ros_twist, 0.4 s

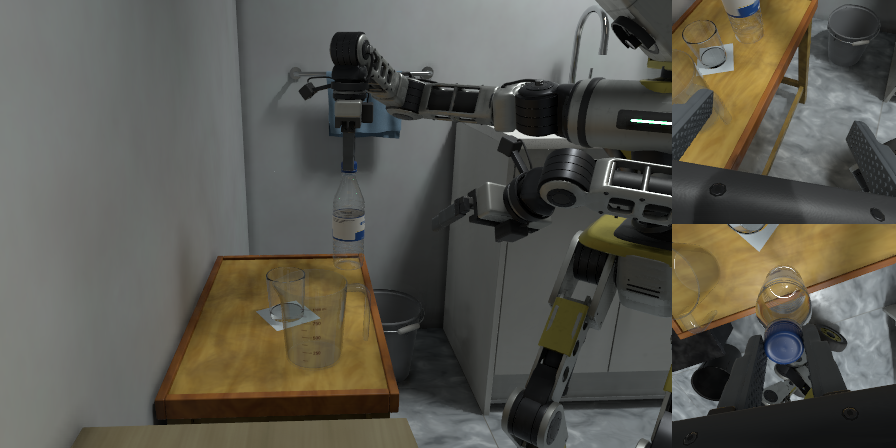R 345 -465 320, 0 0 -100, -79 -62 0, 30. L 378 -176 256, -28 -77 -57, -83 50 -25, 110. Camera 1140 230 539, -70 -64 -31, -68 74 0

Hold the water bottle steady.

right_twist: {linear: {x: 0.004, y: 0.116, z: 0.003}, angular: {x: 0.00, y: 0.00, z: 0.00}}
right_gripper: {position: 0.000}
left_twist: {linear: {x: -0.020, y: -0.076, z: -0.038}, angular: {x: -0.31, y: 0.29, z: 0.33}}
left_gripper: {position: 0.110}
